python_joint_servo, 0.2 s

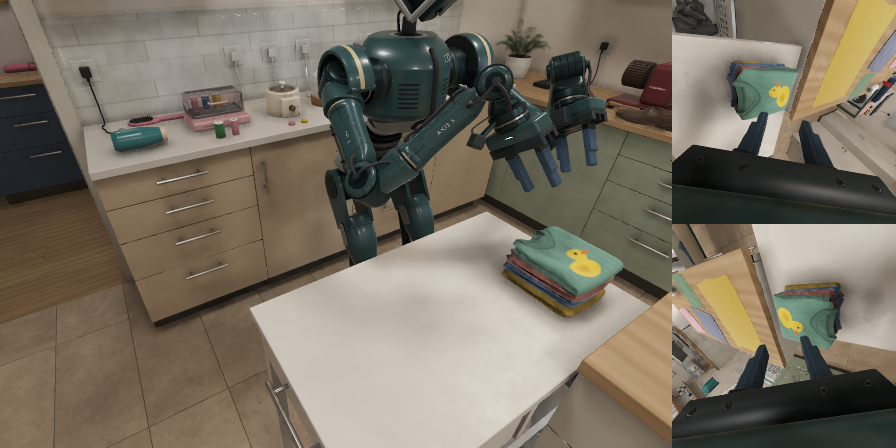R joints 60 17 -36 106 40 -104 -45, 545 -74 1063, 57 25 -78, -81 -2 -59, 45. L joints 58 19 -36 111 41 -102 -42, 531 70 1063, 59 -28 -76, 79 -1 62, 44. Torso joints 378. Base. Camera 892 -726 1402, -71 41 -57, 50 86 0
right.servo_j([1.038, 0.296, -0.624, 1.856, 0.705, -1.816, -0.780])
right.gripper.move(0.045)
left.servo_j([1.005, 0.326, -0.631, 1.943, 0.709, -1.789, -0.741])
left.gripper.move(0.044)
torso.move(0.378)
base.move(0.000, 0.000, 0.000)

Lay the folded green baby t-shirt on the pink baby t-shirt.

right.servo_j([1.048, 0.291, -0.618, 1.842, 0.714, -1.823, -0.782])
left.servo_j([1.012, 0.322, -0.628, 1.932, 0.716, -1.792, -0.743])
